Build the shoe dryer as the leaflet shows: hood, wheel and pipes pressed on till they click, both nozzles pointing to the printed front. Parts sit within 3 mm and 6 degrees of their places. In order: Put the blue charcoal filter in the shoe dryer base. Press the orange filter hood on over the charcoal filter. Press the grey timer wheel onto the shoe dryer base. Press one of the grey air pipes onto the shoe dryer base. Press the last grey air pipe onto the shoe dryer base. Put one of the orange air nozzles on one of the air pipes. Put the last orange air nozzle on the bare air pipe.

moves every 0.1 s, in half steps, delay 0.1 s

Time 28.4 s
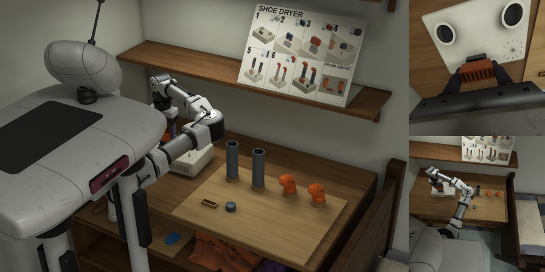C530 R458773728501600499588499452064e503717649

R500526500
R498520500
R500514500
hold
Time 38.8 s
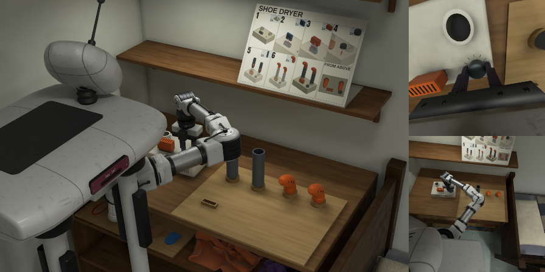C530 R481786715503600500588497453037e516723631

R500510500
R500510498500502500500
hold
hold
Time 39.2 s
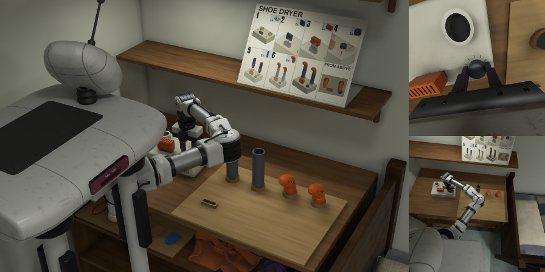C530 R481787715502600501588499453037e516725631

R502504500
R502498500
hold
R500496500
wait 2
R502498500498500498517
hold
R502500500
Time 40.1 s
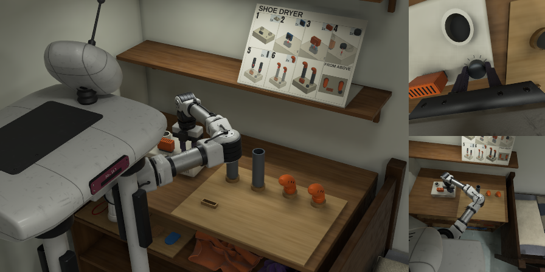C530 R481787715502600501588499452037e516725631

hold
hold
hold
hold
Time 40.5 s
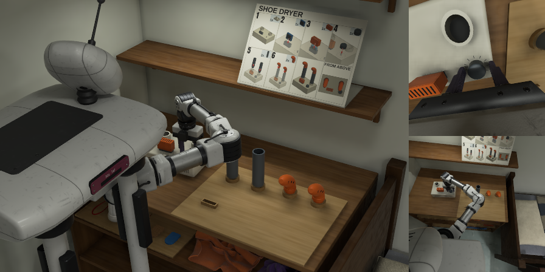C530 R481787715503600500588498452054e516725631

hold
R500470498e501478494
R507438495502500500500e502464490
R529418483507500497500e512458463
R552418468509500495513e520460440
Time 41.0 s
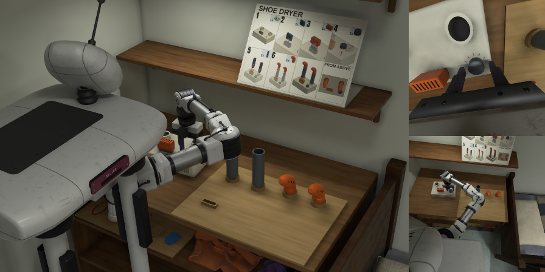C530 R482780715503600501588498452054e516720630

R570424459513498494500e523464425
R580436454513498494500e522472416
R585444451513500494500e521484410
R587450451515500492500e517490410
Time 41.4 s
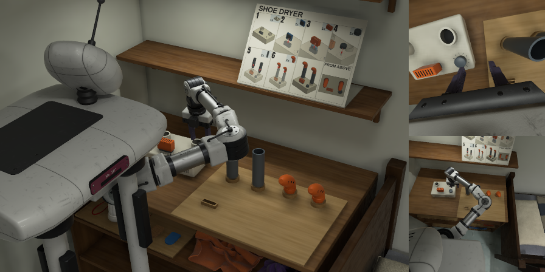C530 R496764707507599509588498453055e520713615

R592464448515500492500e513498407
R591480450513500492500e509504408
R573510465511500496500e506518436
R547534485507500497500
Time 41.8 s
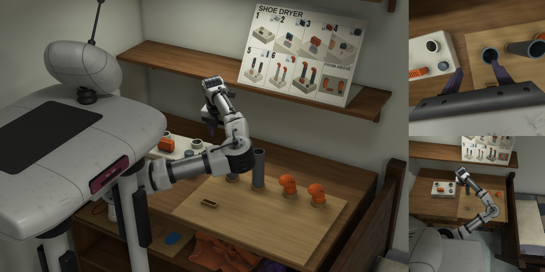C530 R515756696512597520588499453067e523712596

R523530498
R508512499
hold
hold
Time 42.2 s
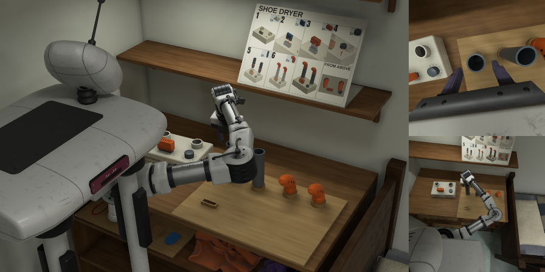C530 R521761695513596523588499453067e524716591

R501520506
R504540511
R506554513
R508556513e502524511
